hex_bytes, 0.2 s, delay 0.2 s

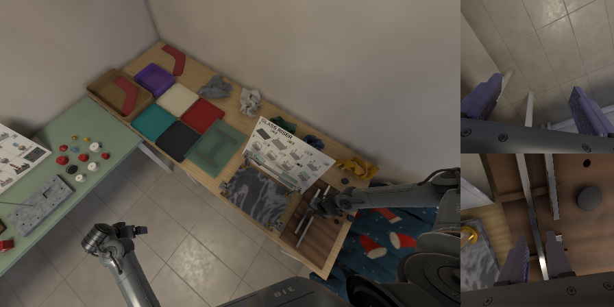R 427 942 75, 0 100 0, 80 0 -60, 26. L -420 823 -37, 0 100 0, -96 0 -30, 94. Base. Head -17 68. Camera 1027, 0 92 38, 100 0 0

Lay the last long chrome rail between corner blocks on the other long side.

8048078DE800800800B80800800800800800800000800800800800800
